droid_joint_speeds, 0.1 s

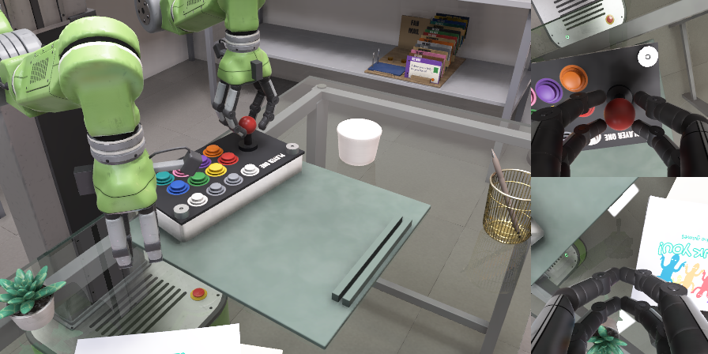R joints 12 -25 81 56 58 -145 89, 458 -280 115, 1 0 -100, 73 -68 1, 0, tips 18 -5 147, 18 6 147, -18 6 146, -18 -4 146. L joints -20 -46 79 81 117 151 25, 359 100 105, 0 0 -100, 37 93 0, 28, tips 18 22 146, 18 -22 146, -18 -22 146, -18 22 146. Torso joints 667. Base. Camera 871 -600 551, -47 69 -55, 84 55 -2

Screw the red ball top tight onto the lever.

[0.00, -0.01, 0.03, -0.02, 0.02, -0.02, 0.02, 1.00, 0.000, 0.000, 0.000, 0.000, 0.000, 0.000, 0.000, 0.000, 0.000, 0.000, 0.000, 0.000, 0.04, 0.00, 0.00, 0.02, 0.04, 0.01, 2.23, 0.78, 0.000, 0.000, 0.000, 0.000, 0.000, 0.000, 0.000, 0.000, 0.000, 0.000, 0.000, 0.000, -0.008, 0.000, 0.000, 0.00]
